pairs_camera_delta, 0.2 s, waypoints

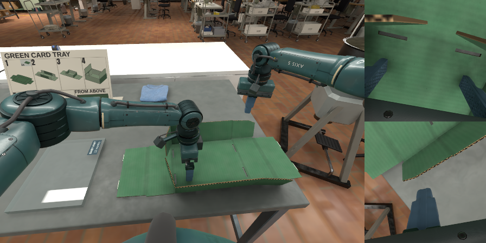R 254 -47 631, 1 75 66, -97 -15 18, 0. L 16 139 560, 0 75 66, -11 -66 75, 110. Base. Head -6 41. Camera 489, 0 -75 -66

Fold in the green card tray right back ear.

R: position x=+5 y=+20 z=+19 rotation rx=+0.1 ry=-6.5 rz=-5.4 grip=+1 | L: position x=+0 y=+4 z=+4 rotation rx=+0.0 ry=-0.1 rz=+0.0 | base forward=+0 left=+0 turn_left=+0.0
